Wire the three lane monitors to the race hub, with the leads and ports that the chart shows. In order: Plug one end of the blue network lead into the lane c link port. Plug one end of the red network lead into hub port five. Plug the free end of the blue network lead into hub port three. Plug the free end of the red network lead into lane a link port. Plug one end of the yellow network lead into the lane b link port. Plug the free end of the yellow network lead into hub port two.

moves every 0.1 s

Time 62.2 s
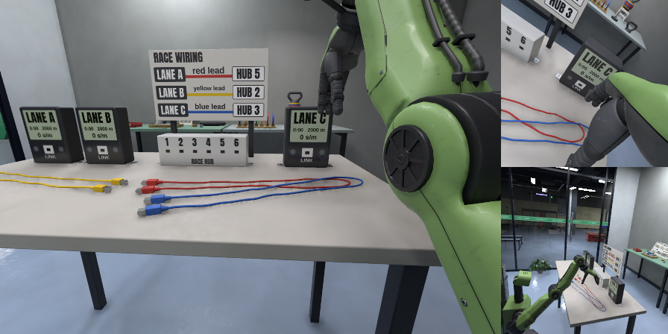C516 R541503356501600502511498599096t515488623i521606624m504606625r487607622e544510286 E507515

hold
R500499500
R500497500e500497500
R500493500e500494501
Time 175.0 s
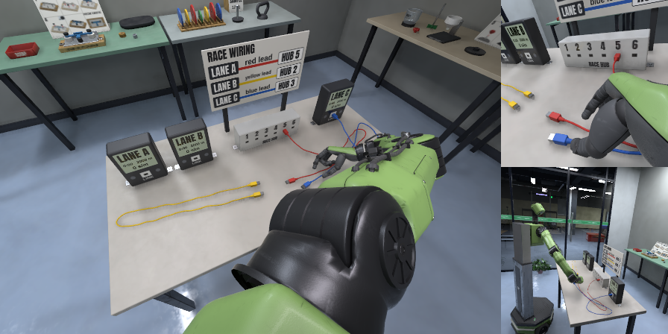C552 R563658367442571461444499583020t515523624i515571625m507544574r490541566e583580317 E446552

R476513485497498504500
R479516486498500504500
R485517489499502502500
R491515494501502499500
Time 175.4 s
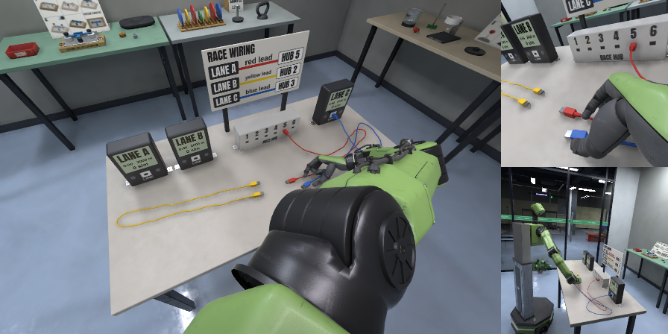C552 R555664362438568460444498583020t515523624i515571625m507544574r490541566e584582314 E446552

R496513497502501497500
R498510498502500496500
R499508499502500497500
R499505500
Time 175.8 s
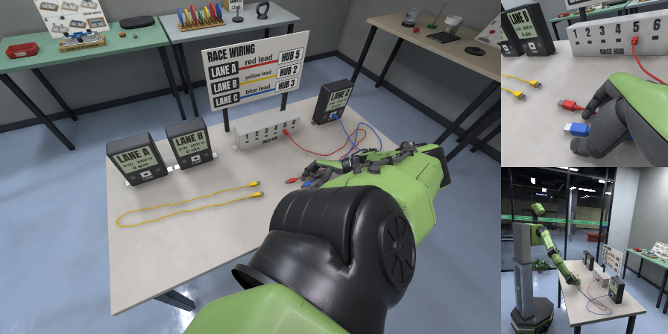C552 R555668361441572463445498583020t515523624i515571625m507544574r490541566e585583313 E446552

R500502500
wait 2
Rt499505500i500495500
hold
Ri500495500
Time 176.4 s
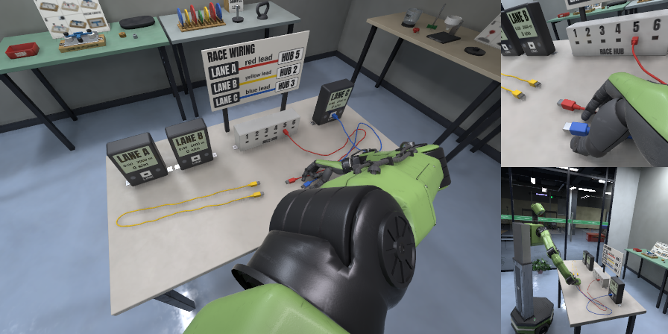C552 R555668361441572463445498583016t516525624i515568625m507544574r490541566e585583313 E446552

Rt499505500i500495500
Ri500495500
Rt499505500i500495500
Rt499505500i500494500
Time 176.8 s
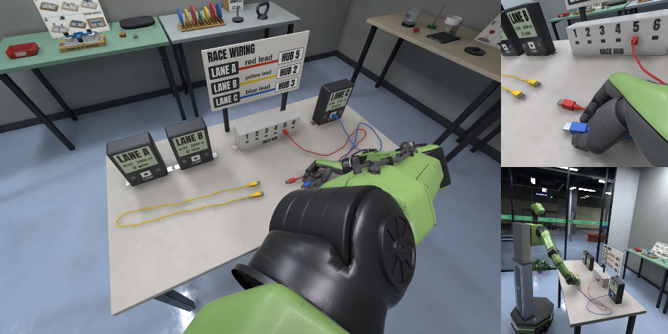C552 R555668361441572463445498583009t516530625i515562626m507544574r490541566e585583313 E446552

Rt499505500i501494500
Rt499505500i501494500
Rt499503499i500497499
Rt499507497i501493497m500500498r500500499
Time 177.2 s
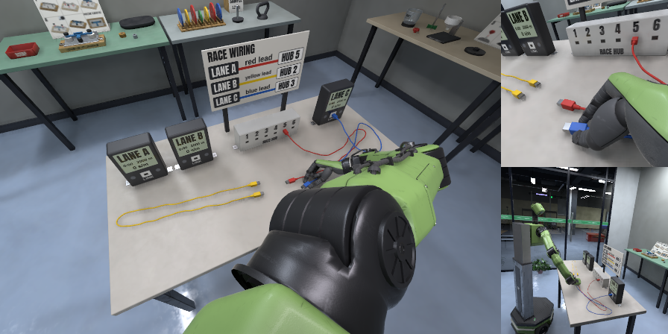C552 R555668362441572463445498583004t516532625i516559626m507544574r490541566e585583313 E446552

Rt500512495i502488495m500500497r500500497
Rt500512496
Rt500508498i501494498m500500497r500500497
Rt500506499i501495499m500500497r500500497
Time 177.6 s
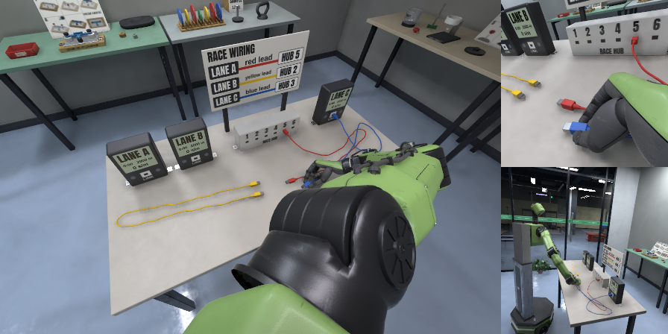C552 R555668361441572463445498584003t516533624i516559625m507544571r490541563e585583313 E446552

Rm500500497
Ri501494498m500500497r500500497
Rm500500497r500501498
hold
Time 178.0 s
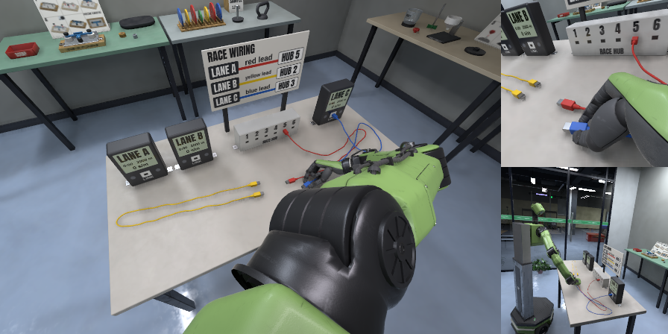C552 R555668361441572463445498583004t516533624i516559625m507544567r490541559e585583313 E446552

hold
R499492500498498501500t500509497i501490497r500501499
R498485501497496502500t500512496i502487496m500500498r500501498
R490480504496494503500t501513496
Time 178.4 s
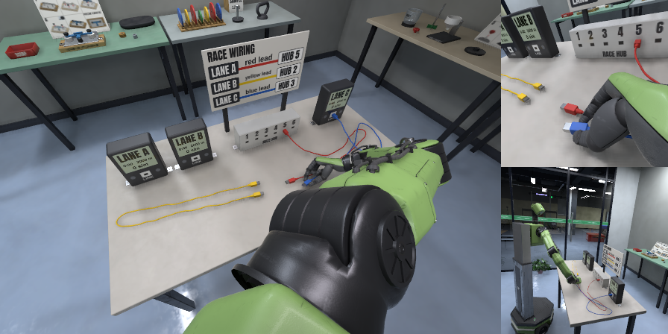C552 R554664362442570459442500581003t516533624i516558626m507544566r490542558e585581314 E446552

R479479505495493503500m500500497r500501498
R467480508493493501500m500501498
R459484510492496499500
R452488512491499497500
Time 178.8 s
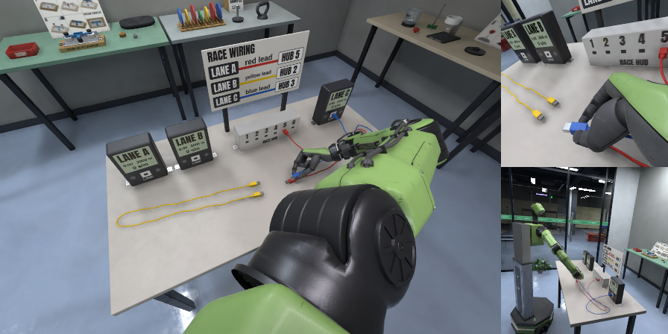C552 R540657364445565448436507577003t516533624i516558626m507545563r490543556e582574321 E446552

R449491513492503495500
R449495514493507494500t502516495i502484494
R452498514494511494500t502518494i503482493
R457501513496513494500t503521492i504479491
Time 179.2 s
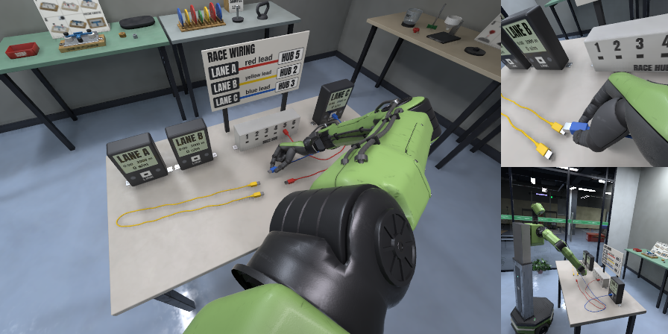C552 R520655369444564447446520582003t516534624i517558626m507545563r490543556e577567328 E446552

R462503513497515494500t503523491i505477490
R467504511498516495500t503526489i501474487
R471505509499517496500t506526489i499472486
R475504506500517497500i505473487
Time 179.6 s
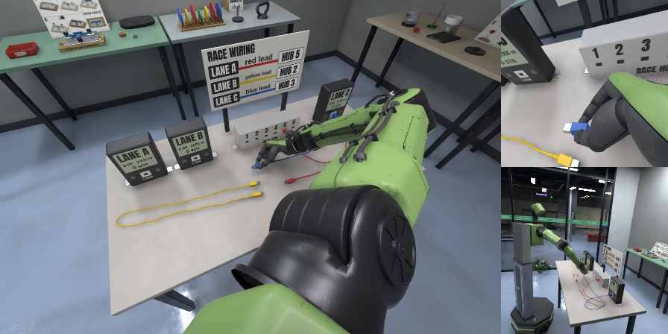C552 R506657374438567459468526591002t515534624i516558625m507545563r490543556e575565330 E446552

R478504503501518498500
R481504502501518498500t504524490i504477489m500500499r500500499
R484503501502518498500t503520492i502480491
R487503501502518498500t503518493i502481492
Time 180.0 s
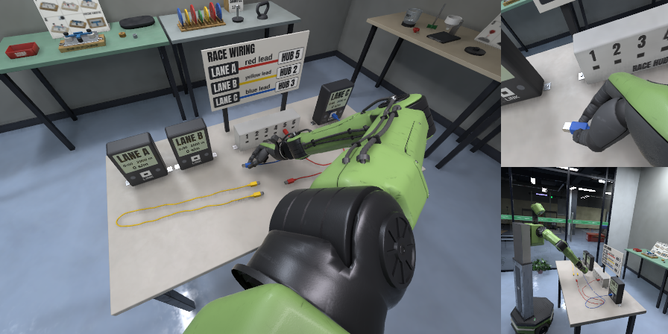C552 R499658375432569477492525597002t517534624i516558625m507545562r490543555e576567329 E446552

R490501499502518499500t502512497i501488496
R493500498502518499500
R495499497503518498500i501487495
R498499497503518498500t502512496
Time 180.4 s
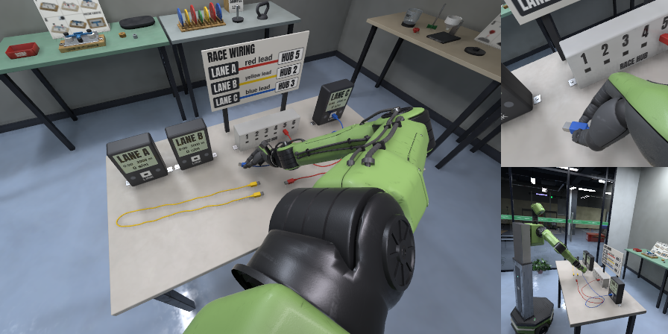C552 R496659376430571497518521596003t517534625i516558625m507545562r490543555e578572326 E446552

R501498497503518497500
R504498496503518497500
R506497495503518496500
R509496495503518496500
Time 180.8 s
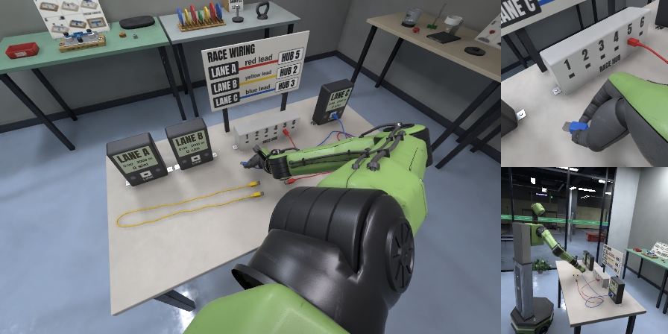C552 R499658375435574518543516589003t518533624i516558625m507545562r490543555e579578322 E446552

R512495496503518495500
R515495497503518494500t501516495i503485495
R517495498503518494500t501519493i503482493
R519494500503518493500t501521492i503480492
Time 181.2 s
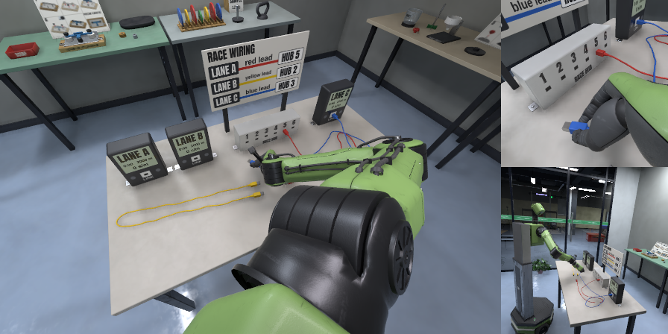C552 R506656375448578536565509575003t517534624i516558625m507545562r490543555e579584318 E446552

R520492503503517493500t502523491i504477490
R521490507504517493500t502526489i505474488
R522487511505517493500t502524490i505476489
R523484516506517493500t501520492i504479491
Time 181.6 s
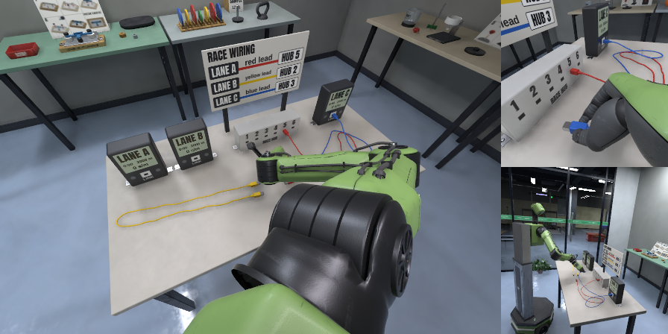C552 R516651379467580551582497558002t518535624i516558625m507545562r490543555e578588317 E446552

R522481520507515494500t501522491i504477489
R518480522508513495500t501525490i505474488
R513481520507510497500t501523491i504476489
R507487512t501515495i501484494
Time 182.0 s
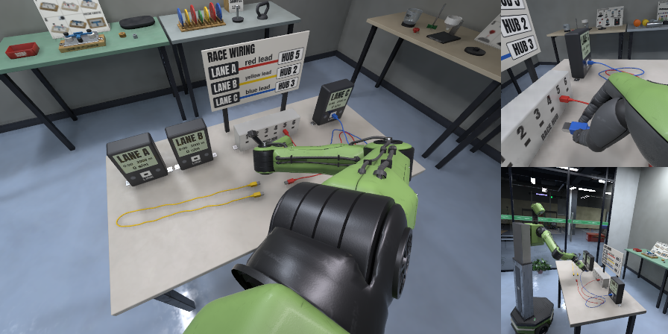C552 R524644388481576563590488542002t516534624i516558625m507545562r490543555e575587320 E446552

R503494504502502499500t501512496i501488495
hold
hold
hold
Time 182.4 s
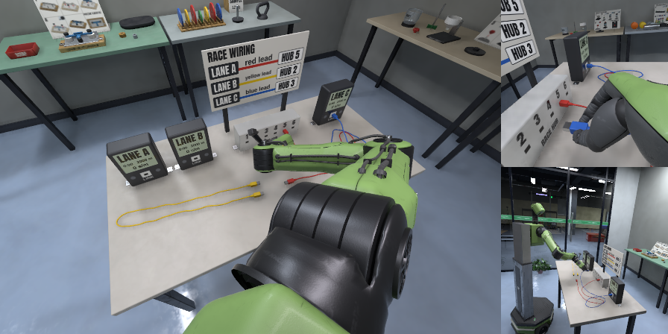C552 R524643388481575563590487542003t517534624i516559625m507545562r490543555e575587321 E446552

R499504500e500504501
R499512500e500512501
R500520500e500520500
R500525500e500523499
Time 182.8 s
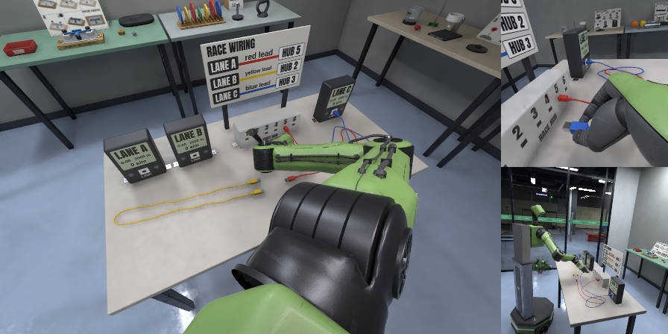C552 R524643388481575563590487542003t517534624i516559625m507545562r490543555e575585321 E446552

R499524500e500524500
R499520500e500521501
R499511500e500512501
hold
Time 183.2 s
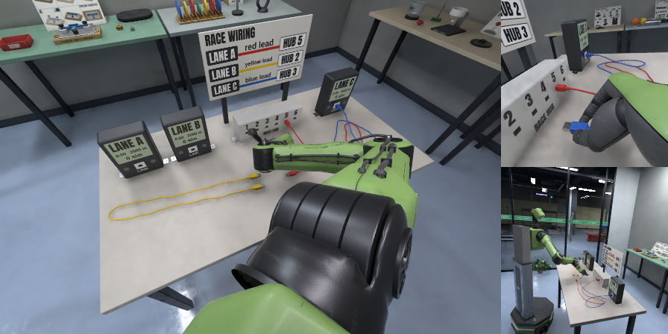C552 R524643388481575563590487542003t517534624i516559625m507545562r490543555e575587321 E446552

R500499499
hold
hold
hold
R500500502
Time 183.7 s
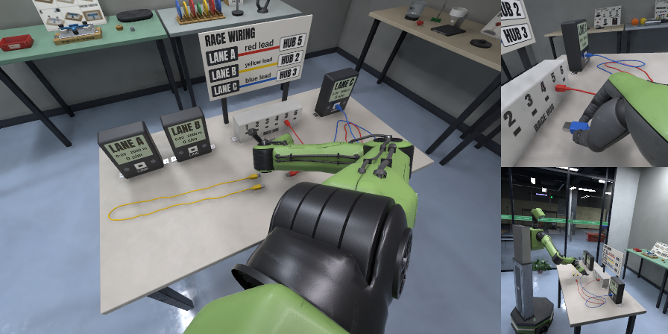C552 R524643388481575563590487542003t517534624i516559625m507545562r490543555e575587321 E446552

R503503513501501502500
R505506524502501504500
R504507532503500506500
R500505533503499507500t501514495i503484494
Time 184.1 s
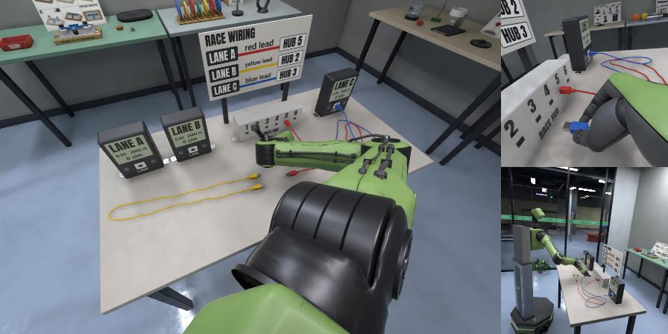C552 R525645397478573565591490541003t517534624i516559625m507545562r490543555e574587322 E446552

R496502527502499505500t501517494i503481493
R493500520500500503500t502520493i504479492
R493499514t502523491i504476490
R495499511t501515495i502483494
